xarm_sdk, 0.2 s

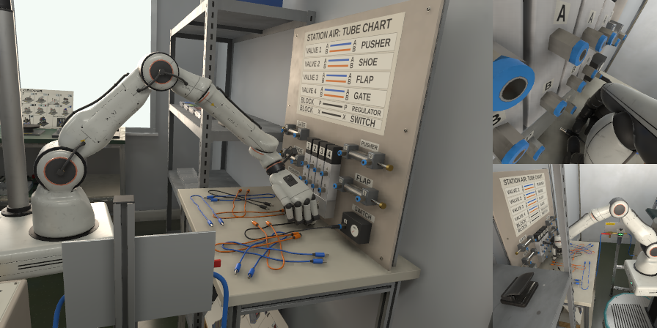R 762 -153 857, 28 2 -96, 9 -100 1, 0, tips 25 51 154, 26 80 157, 9 62 105, -14 57 94, -30 56 85. Base. Camera 73 -988 1311, 46 85 -24, 88 -46 8
arm.set_servo_cartesian([761.6, -152.9, 857.3, 179.7, -16.5, 5.0])
arm.set_gripper_position(0)
arm.move_thumb(24.7, 51.1, 154.2)
arm.move_index(26.2, 79.9, 156.7)
arm.move_middle(9.1, 62.1, 104.9)
arm.move_ring(-14.0, 57.2, 93.9)
arm.move_little(-30.1, 55.5, 84.6)
base.move(0.0, 0.0, 0.0)

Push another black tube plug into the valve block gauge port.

arm.set_servo_cartesian([761.5, -153.3, 855.1, 179.7, -16.4, 5.0])
arm.move_thumb(26.2, 62.0, 148.6)
arm.move_index(28.7, 68.3, 150.2)
arm.move_middle(9.1, 62.1, 100.0)
arm.move_ring(-14.0, 57.2, 90.0)
arm.move_little(-29.6, 55.6, 80.5)
base.move(0.1, 0.0, 0.0)
